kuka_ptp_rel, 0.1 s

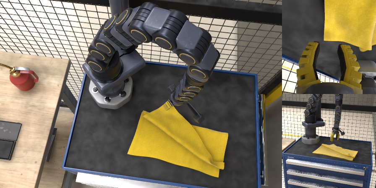R joints -29 13 4 36 -21 2 48, 200 134 66, -17 0 -99, -5 -100 1, 33. Camera 390 -151 954, -30 22 -93, 60 80 0

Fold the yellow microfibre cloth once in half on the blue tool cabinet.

PTP_REL {A1 -0.48, A2 0.99, A3 -1.08, A4 -0.06, A5 0.68, A6 -1.39, A7 0.49}
GRIP(31.7)
